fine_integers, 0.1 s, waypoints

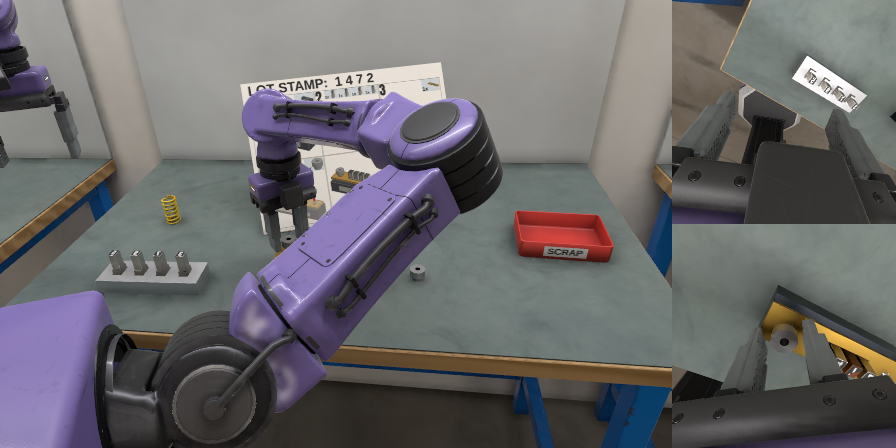R 464 -363 72, -2 0 -100, 26 -97 -1, 38. L 556 -6 249, 0 0 -100, 0 -100 0, 94. Camera -242 -290 519, 84 -19 -52, -25 -97 -5
46368,-36269,7217,-31069,-4134,275,3771,55650,-600,24905,31415,-13,5,9400

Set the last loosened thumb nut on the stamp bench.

46340,-36232,7273,-30595,6875,313,3771,55642,-577,24918,31410,-14,8,9400
